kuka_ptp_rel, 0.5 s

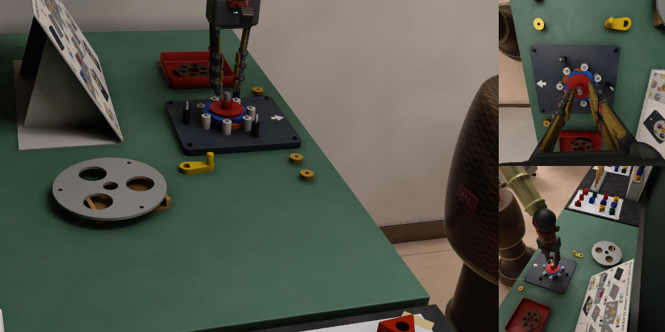R joints 27 26 29 77 0 47 63, 609 -289 107, 1 -1 -100, 100 2 1, 30. Torso joints 255. Camera 1029 952 693, -31 -80 -51, -95 31 9

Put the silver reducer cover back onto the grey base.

PTP_REL {A1 -7.48, A2 5.13, A3 -2.89, A4 -6.29, A5 -0.02, A6 4.02, A7 -25.03}
GRIP(79.0)
